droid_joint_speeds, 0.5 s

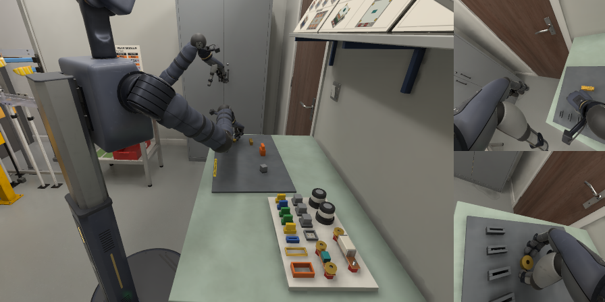R joints 48 6 -52 67 16 -68 41, 659 -12 24, 0 0 -100, 99 11 0, 33, tips 15 23 124, 24 71 125, 6 71 125, -10 40 66, -22 39 59. L joints 72 10 -38 91 30 -111 41, 615 70 340, 0 0 -100, -100 0 0, 96, tips 15 12 123, 21 -106 124, 4 -106 125, -13 -107 122, -28 -104 102. Torso joints 789. Base. Camera -260 -824 572, 65 61 -45, 69 -73 0

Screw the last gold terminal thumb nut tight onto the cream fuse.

[0.00, 0.00, 0.00, 0.00, 0.00, 0.00, 0.00, 0.80, 0.000, 0.014, 0.000, 0.000, -0.014, 0.000, 0.000, -0.014, 0.000, 0.000, 0.000, 0.000, 0.000, 0.000, 0.000, 0.00, 0.00, 0.00, 0.00, 0.00, 0.00, 0.00, 0.00, 0.000, 0.000, 0.000, 0.000, 0.000, 0.000, 0.000, 0.000, 0.000, 0.000, 0.000, 0.000, 0.000, 0.000, 0.000, 0.000, 0.000, 0.000, 0.000]
